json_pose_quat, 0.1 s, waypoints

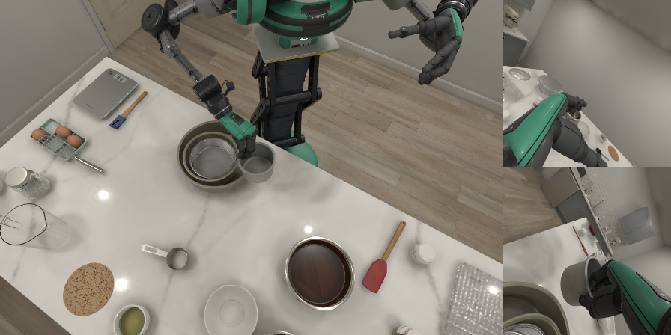R 377 -288 173, 45 -8 -89, 58 78 22, 0, tips 17 41 123, 20 53 125, 2 50 124, -12 54 121, -27 50 109. L 414 56 528, 10 -97 -22, -99 -9 -5, 96, tips 15 12 123, 21 -106 124, 4 -106 125, -13 -107 122, -28 -104 102. Camera 785 -384 940, -41 12 -90, 24 97 2
{"right": {"position": [0.377, -0.288, 0.173], "rotation": [0.230, 0.327, 0.916, 0.040], "gripper": 0.000, "thumb": [0.017, 0.041, 0.123], "index": [0.020, 0.053, 0.125], "middle": [0.002, 0.050, 0.124], "ring": [-0.012, 0.054, 0.121], "little": [-0.027, 0.050, 0.109]}, "left": {"position": [0.414, 0.056, 0.528], "rotation": [0.405, 0.566, -0.539, 0.475], "gripper": 0.096, "thumb": [0.015, 0.012, 0.123], "index": [0.021, -0.106, 0.124], "middle": [0.004, -0.106, 0.125], "ring": [-0.013, -0.107, 0.122], "little": [-0.028, -0.104, 0.102]}}

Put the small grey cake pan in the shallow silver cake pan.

{"right": {"position": [0.328, -0.356, 0.173], "rotation": [0.228, 0.303, 0.924, 0.040], "thumb": [0.019, 0.074, 0.104], "index": [0.019, 0.031, 0.114], "middle": [0.005, 0.043, 0.120], "ring": [-0.011, 0.052, 0.119]}, "left": {"position": [0.413, 0.056, 0.528], "rotation": [0.405, 0.567, -0.538, 0.474]}}
